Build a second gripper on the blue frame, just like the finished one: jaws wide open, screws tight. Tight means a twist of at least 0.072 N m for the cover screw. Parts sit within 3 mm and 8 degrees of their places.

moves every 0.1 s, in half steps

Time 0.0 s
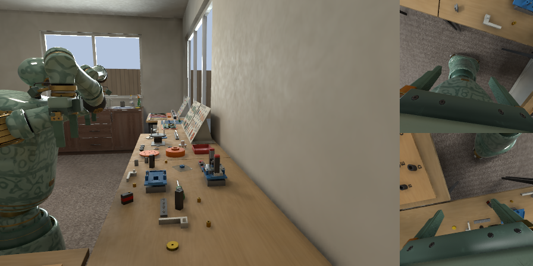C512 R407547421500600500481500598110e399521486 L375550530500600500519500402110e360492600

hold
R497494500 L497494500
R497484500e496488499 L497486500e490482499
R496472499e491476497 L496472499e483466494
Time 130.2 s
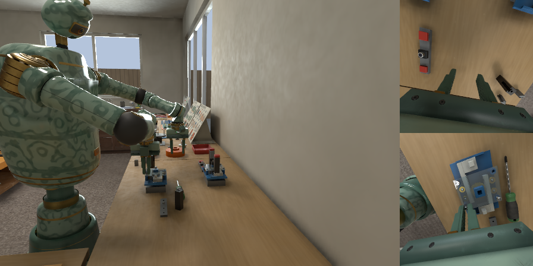C512 R449596484500600501600500497008e456535412 L475593553500600500401500484048e418522595

R500504500500622500500
R500504500500622500500
R500504500500622500500
R500504500500622500500e503496503
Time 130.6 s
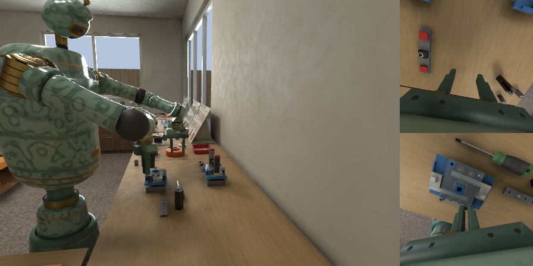C512 R449596484501600501560501420008e457533412 L475593553500600500401500484048e418522596

R500504500500622500500
R500504500500622500500
R501504501500622500500
R501504501500624500500e501494504
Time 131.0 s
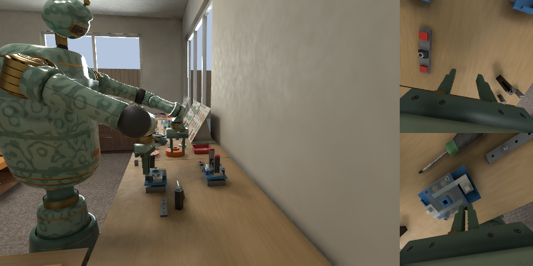C512 R449596484501600500476500403008e458531413 L475593553500600500401500484048e418522596

R501502501500624500500
R501502501500622500500
R501502501501622499500
R501502501501622499500
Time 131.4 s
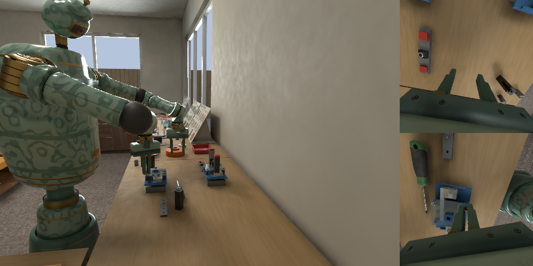C512 R449596485501600499409501459008e459528414 L475593553500600500401500484048e418522595

R501504501500622500500e503496503
R501504501500622500500
R501504501500622500500
R501502501500622500500
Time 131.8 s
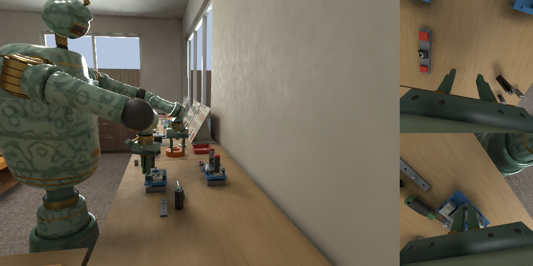C512 R449596485500600498411501545008e460526415 L475593553500600500401500484048e418522596

R501502501501622499500
R501502501501622499500
R501502501501622499500e501496499
R501502501500624500500
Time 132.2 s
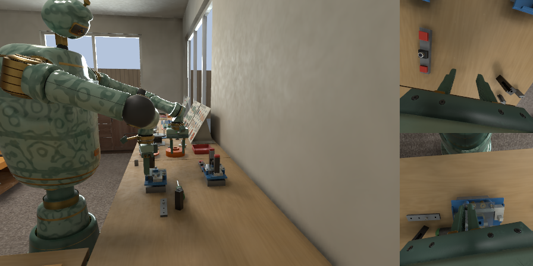C512 R449596484499600499479501598008e461523416 L475593553500600500401500484048e418522596

R501502501500624500500
R501502501501622499500
R501502501501614499500
R501502501501572499500
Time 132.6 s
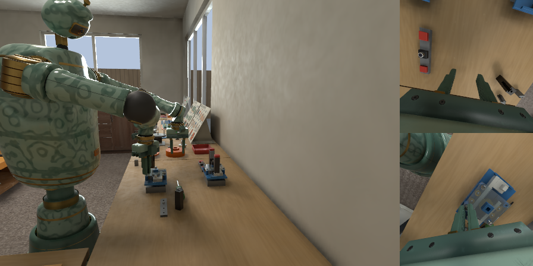C512 R449596484499600500558501581008e462521416 L475593553500600500401500484048e418522596

R501502501501528499500
hold
hold
R501502501500500500514
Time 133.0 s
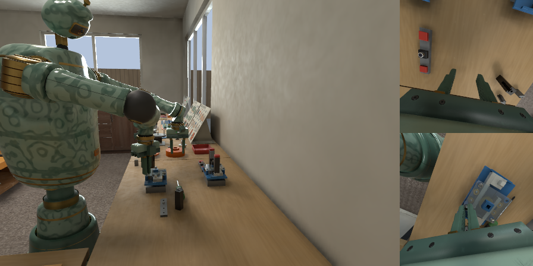C512 R449596484499600500562501578008e462520416 L475593553500600500401500484048e418522596

R501502501500500500508
hold
hold
R497496500500498500500
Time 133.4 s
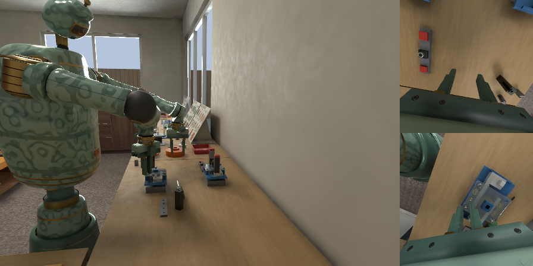C512 R449596484499600500562501578016e462520416 L475593553500600500401500484048e418522596

R500482497500484500500
R506468491500466500500
R513470479500440500500e501490470
R520480466500416500505e497502460
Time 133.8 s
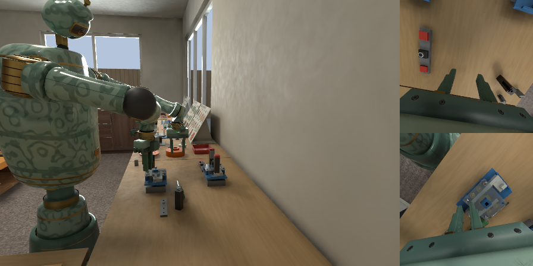C512 R451591481499600500533500594017e462518413 L475593553500600500401500484048e418522596

R525490457500404500500
R529496453500400500500 L499500499
R529500453500400500500
R527502453499400499500
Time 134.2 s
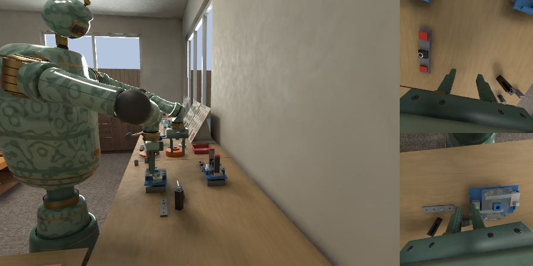C512 R458590472499600500462500592021e461519402 L475593553500600500401500484048e418522596

R525504452500400497500
R528506452500402500505
R529508453500402500500
R529512459500400500500
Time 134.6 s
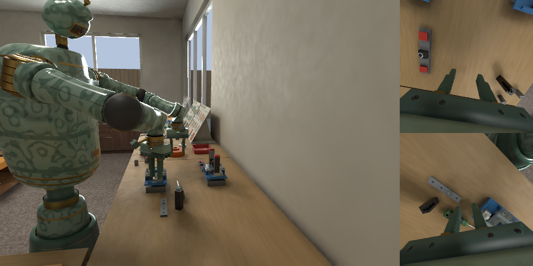C512 R464592462500600500410500543026e458522392 L475593553500600500401500484048e418522596

R529516462499400499500
R528522463499400499500
R524528464500400500500
R521536467500402500503
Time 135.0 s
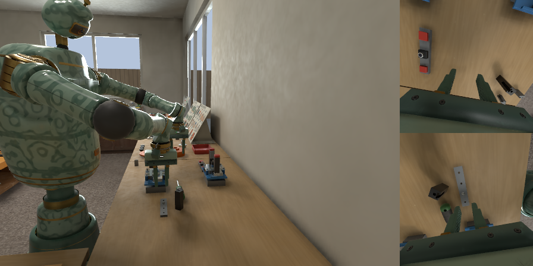C512 R469597454500600500404500471026e454525386 L475593553500600500401500484048e418522596

R514540474501406499500
R508538486501414499495
R504532493500432500500
R500524497500450500500
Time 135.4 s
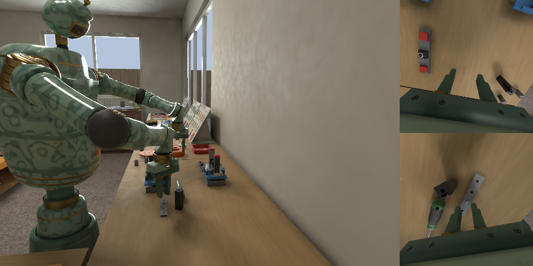C512 R471605451500600500435500424023e451530384 L475593553500600500401500484048e418522596

R500514497500472497500
hold
hold
R499498501500500500500
hold
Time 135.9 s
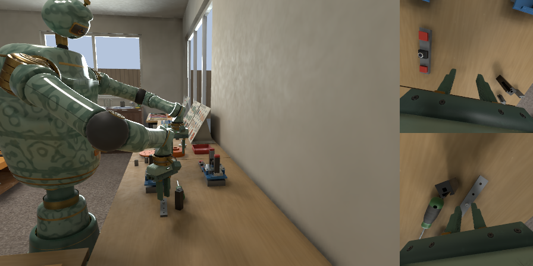C512 R471606451501600500442501419023e451531384 L475593553500600500401500484048e418522596

hold
hold
R499508499
R499518499
R499520499
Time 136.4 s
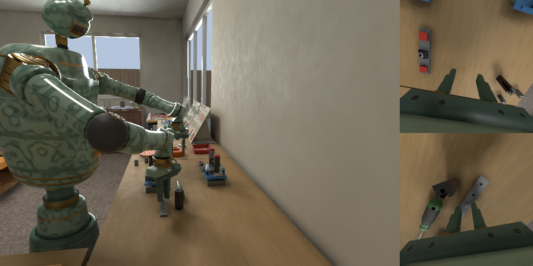C512 R471609451501600500442501419023e450532385 L475593553500600500401500484048e418522596

R499518499
R497514500
R497508500501502501477
hold
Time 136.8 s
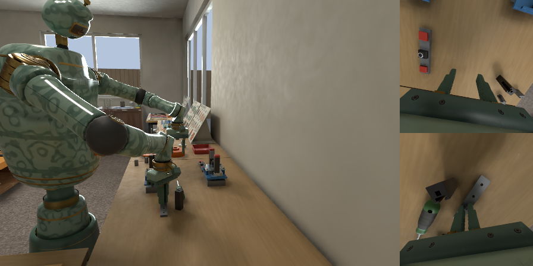C512 R471611451500600501441501419008e450534385 L475593553500600500401500484048e418522596

R499500499500500500500
hold
R500496500500498500500
R500476500500488500500
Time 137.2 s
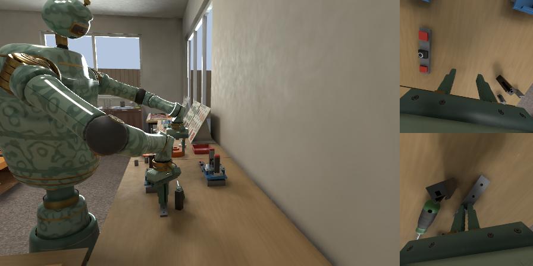C512 R471610451500600501442500418008e450534385 L475593553500600500401500484048e418522596

R499452501500472500500
R497438511500448500500
R496432524500428500500
R495436542499416501500
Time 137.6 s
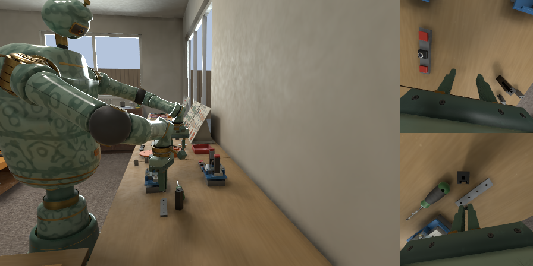C512 R470597454500600501481501402008e452528385 L475593553500600500401500484048e418522596

R493446555497414500500
R492458565500414500500
R492466574500414500500e519500561
R492472576500414500500
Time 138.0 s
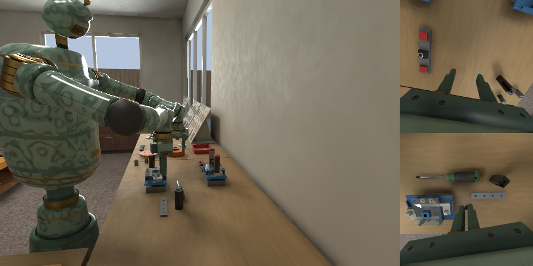C512 R468589469500600500544500410008e458525396 L475593553500600500401500484048e418522596

R491478578501414499500
R489484582501414499500
R488492584500414500500
R489496582500414500500
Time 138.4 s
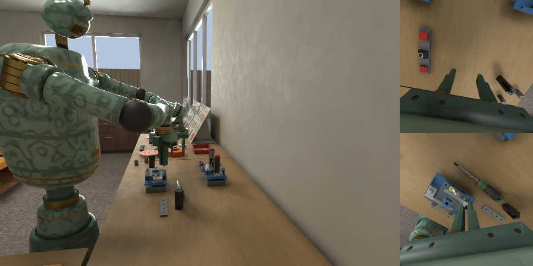C512 R466586486499600499589500455008e460526413 L475593553500600500401500484048e418522595

R491500578503416500500
R492508571503422500500
R493516558501432499500
R497522537501450499500
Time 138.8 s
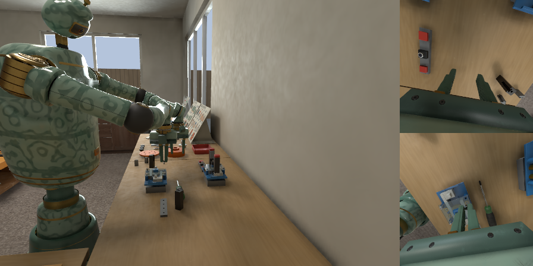C512 R465588500499600499600501507008e457530428 L475593553500600500401500484048e418522595

R500528517501468499500
R500520506501486499500
hold
hold
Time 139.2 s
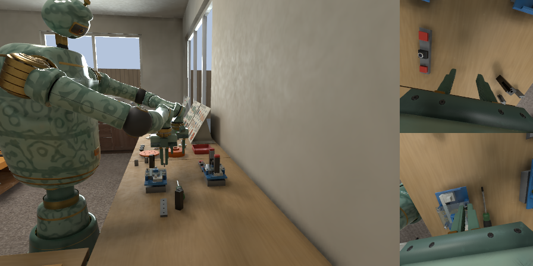C512 R465592502500600500599500517008e455533430 L475593553500600500401500484048e418522595

R501498499500500500500
hold
hold
R499506499
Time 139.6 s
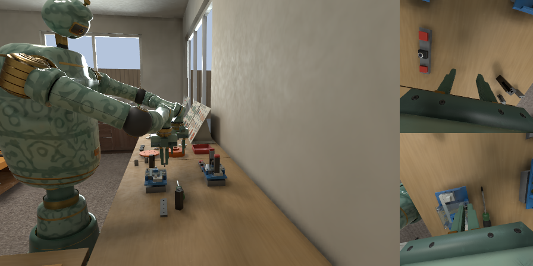C512 R465592502500600500599500517008e455533430 L475593553500600500401500484048e418522595

R499514496
R500514494
R500510494501500501500
R500506497
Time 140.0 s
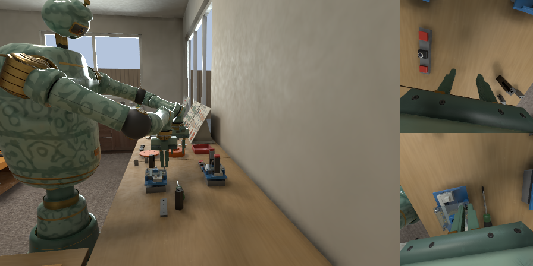C512 R465594501499600500599501517008e455534429 L475593553500600500401500484048e418522595

R500504500
hold
hold
hold
R497498500500500497500
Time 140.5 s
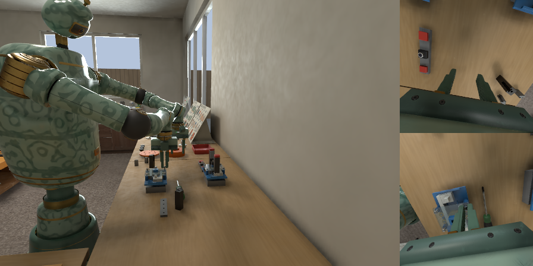C512 R465595501499600501599501517008e455535429 L475593553500600500401500484048e418522595

R497500503
R499502501
R499504501
R499504499
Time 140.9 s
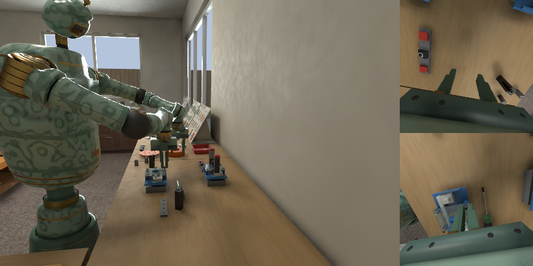C512 R465595501500600500599499517008e454535429 L475593553500600500401500484048e418522595

R497506500500508500500
R497504500500550500500
R497502500500594500500
R497500500500616500500
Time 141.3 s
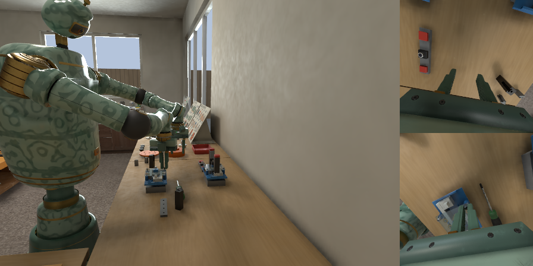C512 R465596501501600500598499482008e455535430 L475593553500600500401500484048e418522595

R497500500500620500500
R499500501500622500500
R499500501500622500500
R499500501500620500500
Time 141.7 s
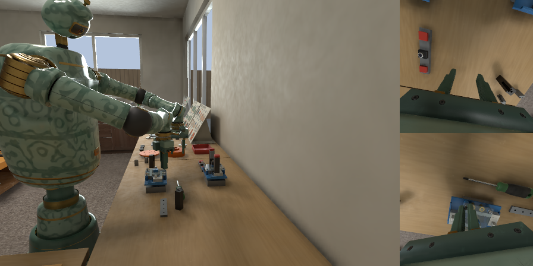C512 R464596501501600500547499412008e456532430 L475593553500600500401500484048e418522595

R499500501500620500500
R500500503500620500500
R499500504500620500500
R499500504500622500500
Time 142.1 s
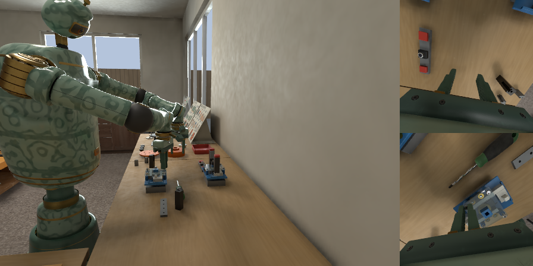C512 R464596502500600499472499404008e456530431 L475593553500600500401500484048e418522595

R499500504501622499500
R499500501503620500500
R499500501503620500500
R499502501501622501500
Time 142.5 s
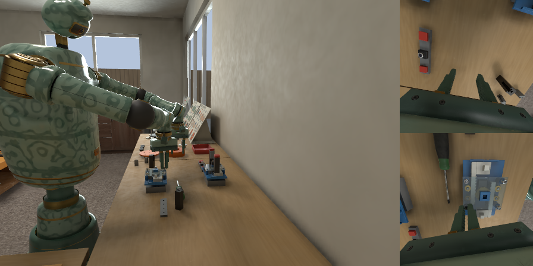C512 R465596502500600500408500461008e457527432 L475593553500600500401500484048e418522595

R499502501501622501500
R499500501501620501500
R499500499501620501500
R499500499501620501500
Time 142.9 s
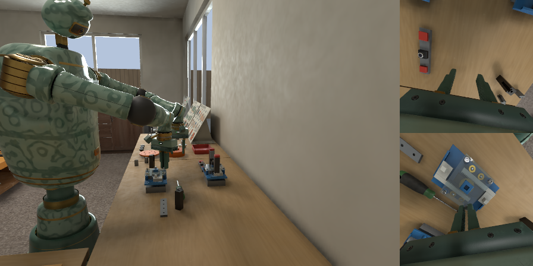C512 R465596502500600500418500557008e458524432 L475593553500600500401500484048e418522595

R499500499500620500500
R497500500500622500500
R499500499501622501500
R499500499501620501500
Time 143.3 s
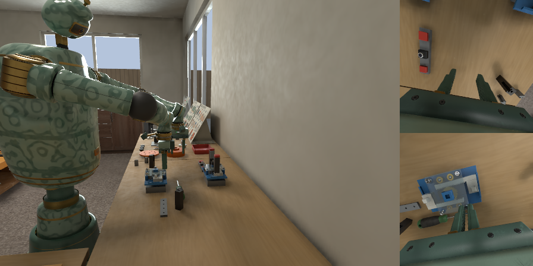C512 R465596502500600500494500600008e459521432 L475593553500600500401500484048e418522595

R499500499501620501500
R497500500500620500500
R497500500500612500500
R497500500500572500500
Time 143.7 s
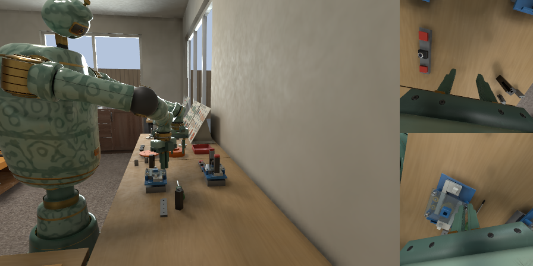C512 R465596501500600500572499569008e460517433 L475593553500600500401500484048e418522595

hold
R499500501501504501500
hold
R499500501500500500514
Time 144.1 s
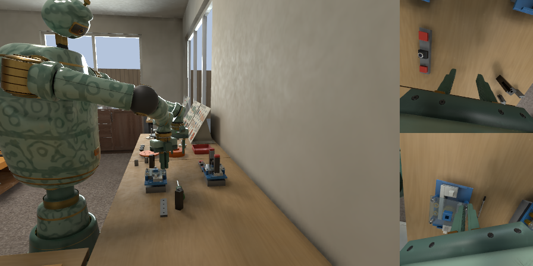C512 R465596501500600501580499560008e460517433 L475593553500600500401500484048e418522595

R499500501500500500508
hold
hold
R500494497500498500500
